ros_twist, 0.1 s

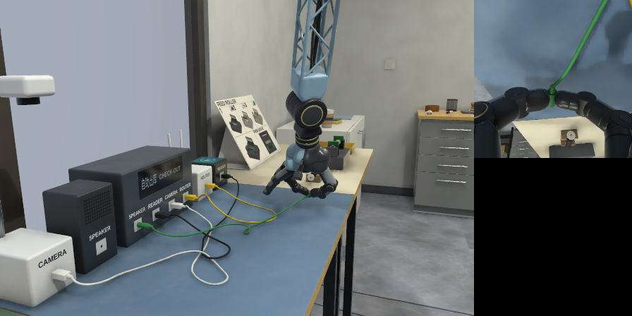R 522 -442 38, -7 -41 -91, 93 -35 8, 5, tips 0 -16 158, 30 115 164, 0 12 161, -30 116 164. Camera 603 678 382, 11 -97 -21, -99 -11 -1

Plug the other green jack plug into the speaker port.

twist: {linear: {x: 0.000, y: 0.000, z: 0.000}, angular: {x: 0.00, y: 0.00, z: 0.00}}
gripper: {position: 0.000}
thumb: {thumb_x: 0.000, thumb_y: 0.000, thumb_z: 0.000}
index: {index_x: 0.000, index_y: 0.000, index_z: 0.000}
middle: {middle_x: 0.000, middle_y: 0.000, middle_z: 0.000}
ring: {ring_x: 0.000, ring_y: 0.000, ring_z: 0.000}
